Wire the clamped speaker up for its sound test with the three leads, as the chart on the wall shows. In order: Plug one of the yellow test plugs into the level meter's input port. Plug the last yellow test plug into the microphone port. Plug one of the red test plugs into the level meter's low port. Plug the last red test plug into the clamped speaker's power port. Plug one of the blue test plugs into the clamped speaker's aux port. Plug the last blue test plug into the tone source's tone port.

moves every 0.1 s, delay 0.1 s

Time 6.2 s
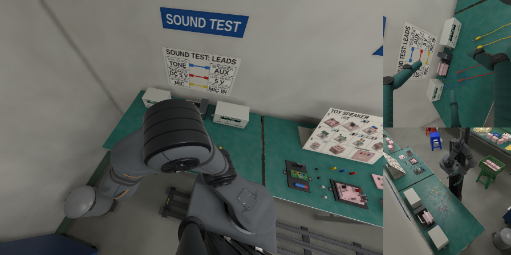C558 R485627317544555571568531434128e491543273

hold
B500499503
B500495509
B500490519
B500486529
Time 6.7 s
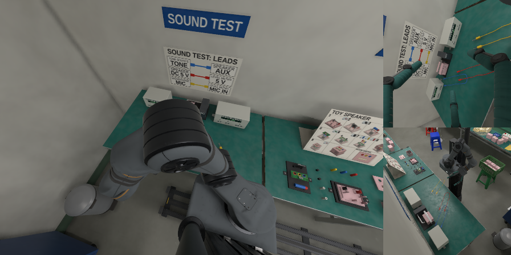C558 R485627317545555571568531433128e491543273

B499481538
B499476546
B498471554
B496468561
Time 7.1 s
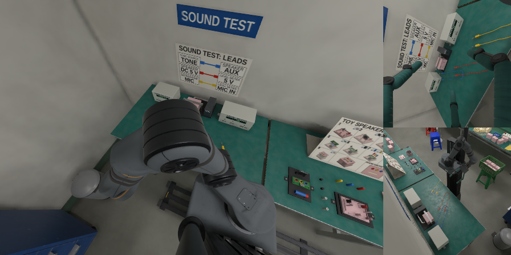C558 R485627317545555571568531433128e490543274

B494464567
B491461573
B489459577
B487458579
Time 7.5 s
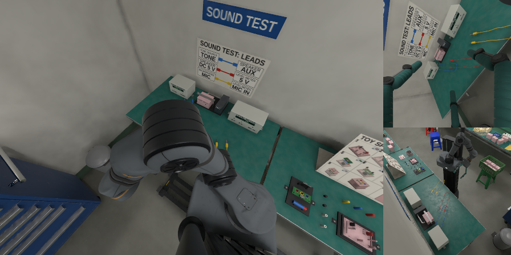C558 R485627317545555571568531433128e490543276

B483458581
B480459582
B478460582
B476462580
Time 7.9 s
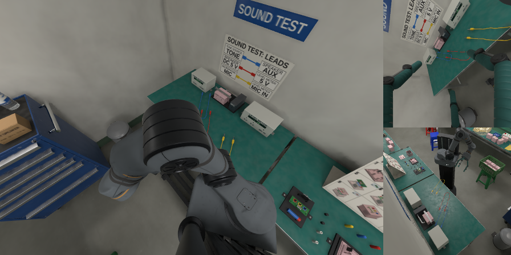C558 R485627317545555571568531434128e490543276

B475465577
B475469573
B475473569
B476477563
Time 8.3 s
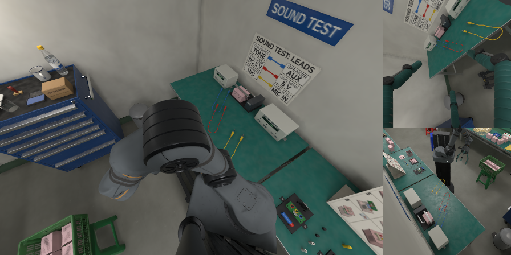C558 R485627317545554571568531434128e490543276

B478481556
B481484548
B484488539
B487492531
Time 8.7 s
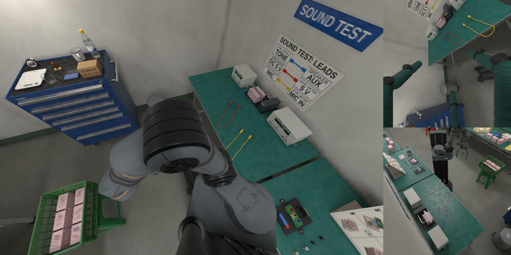C558 R485627317545554571568531434128e491543275

B491494522
B495496512
hold
hold
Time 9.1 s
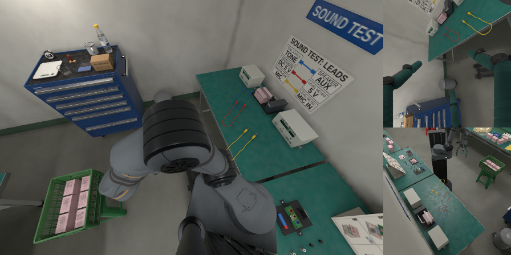C558 R485627317544554571568531434128e490543273

hold
hold
hold
hold
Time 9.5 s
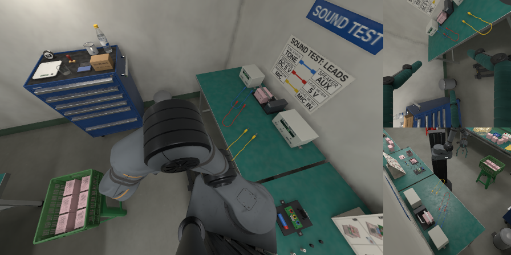C558 R485627317545555571568531434128e491543273

hold
hold
hold
R501502500500501500500
R502505501499503501500
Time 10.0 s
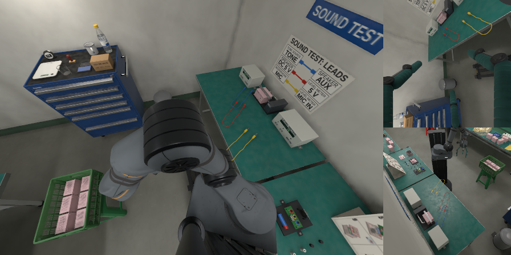C558 R485627317544555571568531434128e491543273

R502508502498504502500
R503510503497505503500
R504512503497507503500
R505515502497509504500e494501506
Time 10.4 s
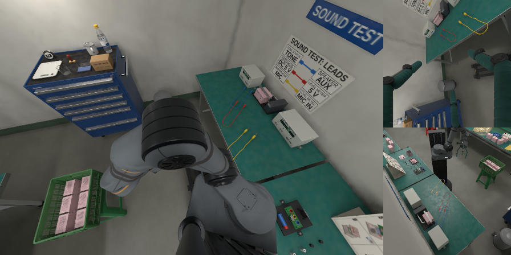C558 R486630318547557567563531429128e490543275

R506517502496510505500e493500506
R506519502496511506500e494501509
R506521502496513507500e495502512
R507524502495516508500e495503514
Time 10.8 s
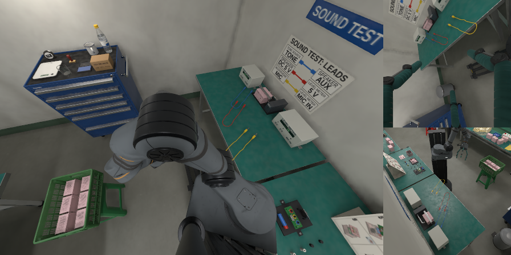C558 R488638319552564557550531419128e487544278

R506526501495517509500e496503516
R506527500496519511500e497503518
R506528500496521512500e498502520
R505529501496523513500e499503522
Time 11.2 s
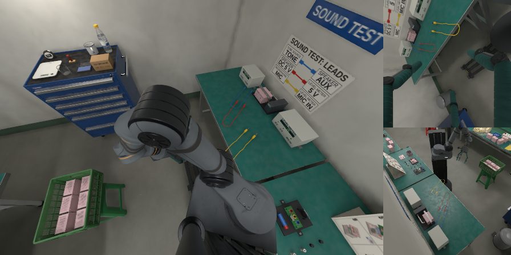C558 R491649319556574538523531408128e484546285

R502530501497524514500e500504524
R500530502499526515500e503504525
R500530504500529515500e505505526
R498529507501531516500e508505527
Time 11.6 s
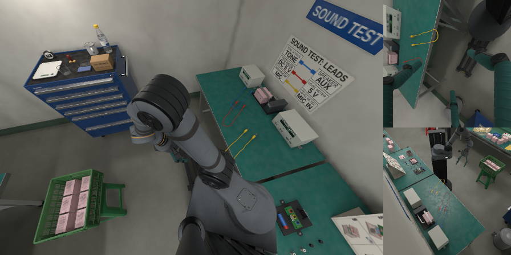C558 R493662320550585516482528406128e483548295

R497527511502533517500e512505528
R497526515504534517500e515505529
R499525520506536516500e518506529
R502522525507537515500e521506528
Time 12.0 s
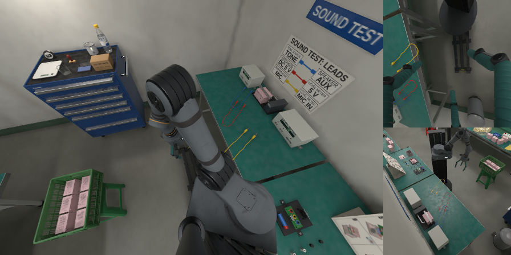C558 R492674324532595498434521428128e486551308

R506520531508539515500e525506527
R511518535510540514500e528507526
R518516539512541513500e531507523
R527513542513541512500e535508520
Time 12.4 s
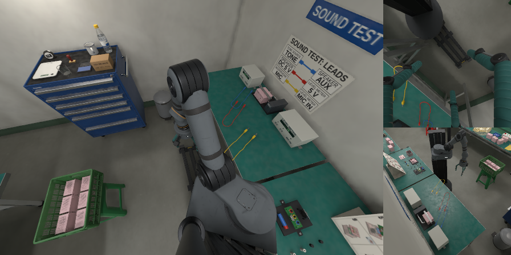C558 R494683337510600497403509479128e496555320

R536510542514541510500
R546508541515542508500
R555506538515542507500e541509511
R563504533516542505500e540511505
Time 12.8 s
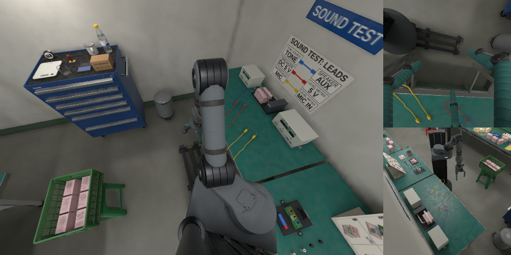C558 R509689355498599515409492541128e512558329

R568503526517541504500e539512500
R570502519518540502500e536515498
R569502512518539501500e533517500
R566502505518537501500
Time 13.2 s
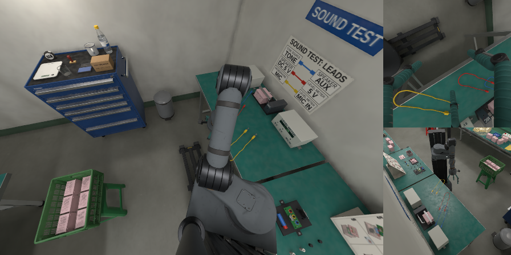C558 R537691367507592538450471582128e529565331

R559499499518533501500
R551498493518529500500
R546497490517526500500
R541497488516523500500e521520494
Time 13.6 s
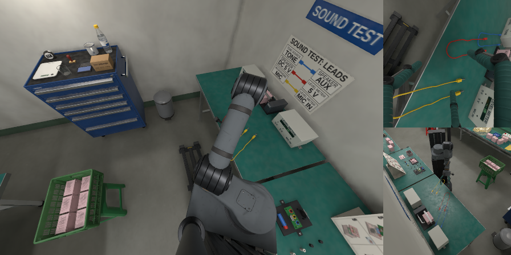C558 R563691367528581552495447585128e542572328

R537496486515520500500
R533496484514518500500e518518492
R528494483513516499500e515517493
R525495483512514499500e514517492
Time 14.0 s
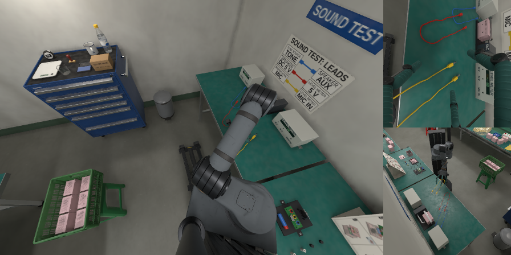C558 R580688360544569558520430568128e552579324

R522495484511512500500e514516489
R518495484511511500500e512515490
R515496484509510499500
R512496486508508499500e507512492
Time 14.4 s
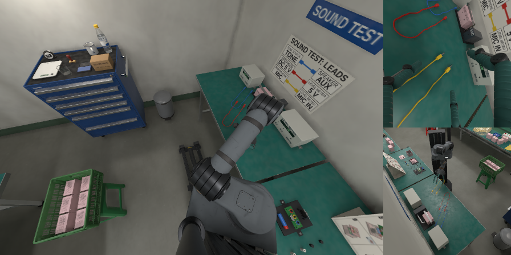C558 R589686353555559559532420550128e558585320

R510496489507506500500e510511493
R508498490505505500500
R507499492504504500500
R504498494503503499500
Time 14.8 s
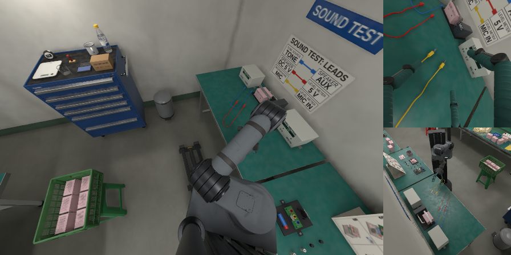C558 R594684348561553559536415538128e561589317

R502499496502502499500
R501499498501501500500
hold
hold
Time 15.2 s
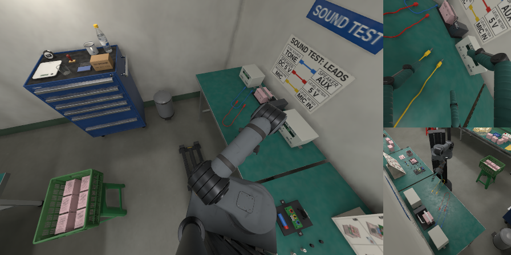C558 R595684346563550559537414534128e562591315

hold
R502505502500500500460
R504510503500500500460
R504513504500500500460
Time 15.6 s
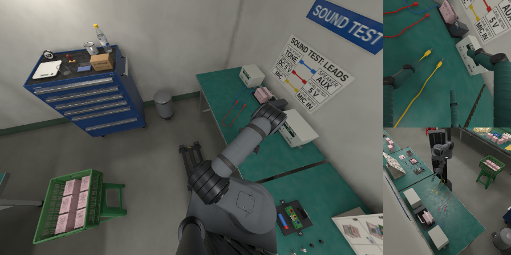C558 R596685346563550559537414534125e562591315

R504513504500500500460
R504513504500500500460
R504513504500500500460
R504514504500500500460
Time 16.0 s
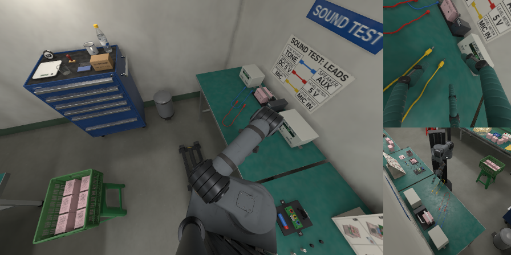C558 R598691348564550559537413534091e564597316

R503514504500500500460
R503514504500500500460
R503514504500500500461
R503512504
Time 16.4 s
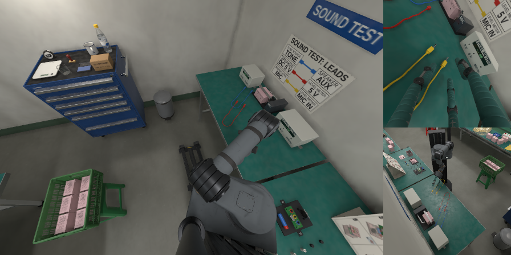C558 R599697350564550559537413534055e565603318

R502509503
R501505503
R501502502
hold
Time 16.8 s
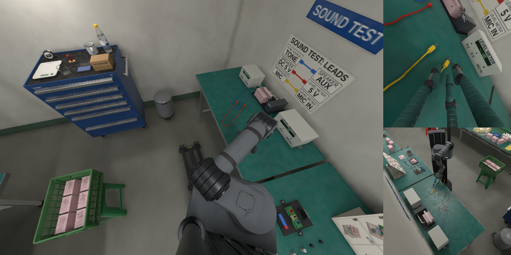C558 R600700351564550559536413534030e565607319

hold
R500500500
Re504500503
hold
hold
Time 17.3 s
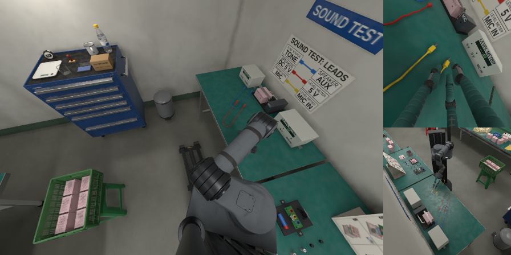C558 R600700352564550559537413534030e566607320

R504502504
R509504507500500500497
R514507511
R515509513
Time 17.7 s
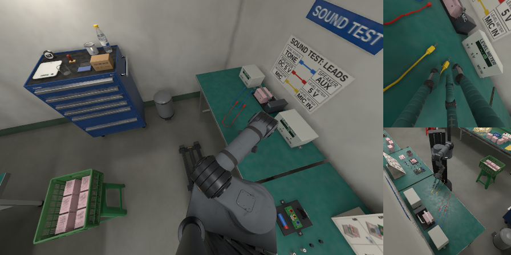C558 R602702353564550559537413534029e567608320

R512510511
R507510506
R503507502
R501502501499500501473
